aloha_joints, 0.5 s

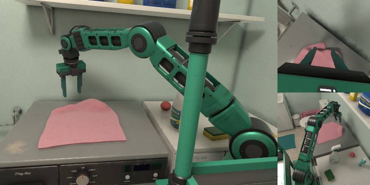R joints -56 48 -18 55 -4 64 21, 851 523 941, 30 3 -95, 45 -89 11, 66. Camera -219 408 1266, 94 -21 -28, -20 -98 7
[-0.983, 0.833, -0.317, 0.956, -0.065, 1.124, 0.374, 0.51]

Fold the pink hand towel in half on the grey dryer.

[-0.902, 0.950, -0.185, 0.751, 0.055, 1.263, 0.584, 0.56]
